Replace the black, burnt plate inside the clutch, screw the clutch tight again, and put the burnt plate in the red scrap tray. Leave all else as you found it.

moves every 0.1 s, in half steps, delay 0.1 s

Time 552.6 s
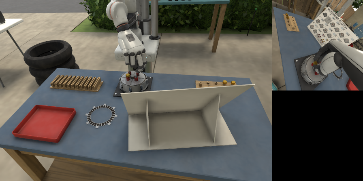C540 R494627456499600500553501415020t521546676i533587678m509587677r486557594l470555585e485515573

R498500501501438498500
R496500501501422498500
R496502499502410499500
R496506499505398497500
R498512499504394499500
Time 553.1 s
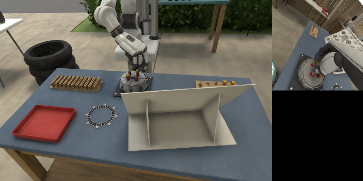C540 R494627456499600498594500465020t521546676i533587678m509587677r486557594l470555585e481517555

R498518499504392499500
R498518499506404500500
R498512499506444500500
hold
hold
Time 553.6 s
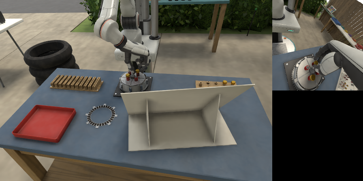C540 R494630455501600499588500547020t521546676i533587678m509587677r486557594l470555585e479526530

hold
hold
R499500502i500499500m500500501
Rt500505500i500495500m500496501
hold
